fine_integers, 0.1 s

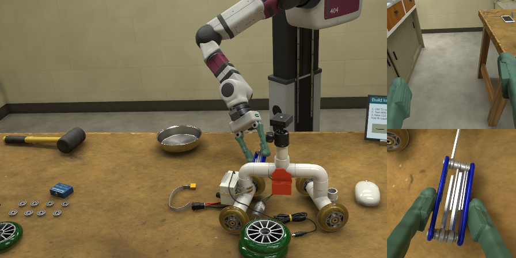R 266 -535 45, 68 -15 -72, -70 -44 -56, 36. L 435 474 228, 71 -68 -21, -64 -74 21, 100. Camera 1127 -1280 669, -77 48 -42, 56 82 -9
26559,-53461,4510,-22435,14813,-10196,3609,43542,47439,22810,19965,-5644,14728,10000

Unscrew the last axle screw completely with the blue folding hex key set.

26532,-53653,4494,-21986,14657,-10466,39,43570,47459,22789,19965,-5648,14726,10000
